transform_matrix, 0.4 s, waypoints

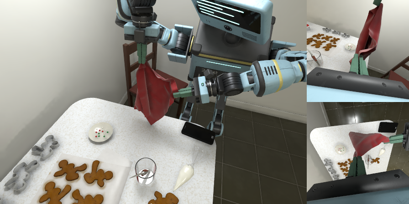R 501 -325 379, 13 3 -99, -13 99 2, 2. L 498 -180 250, 20 -92 -35, -98 -20 -2, 2. Camera 1030 -127 722, -68 -19 -70, -30 95 4
right matrix: -0.983 -0.126 0.131 0.501 -0.123 0.992 0.033 -0.325 -0.134 0.016 -0.991 0.379; gripper: 0.002
left matrix: 0.055 -0.979 0.197 0.498 -0.342 -0.204 -0.917 -0.180 0.938 -0.017 -0.346 0.250; gripper: 0.002

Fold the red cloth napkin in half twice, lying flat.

right matrix: -0.921 0.371 0.116 0.475 0.378 0.925 0.037 -0.340 -0.093 0.078 -0.993 0.358; gripper: 0.003
left matrix: 0.032 -0.996 0.088 0.475 -0.481 -0.093 -0.872 -0.161 0.876 -0.014 -0.482 0.275; gripper: 0.000
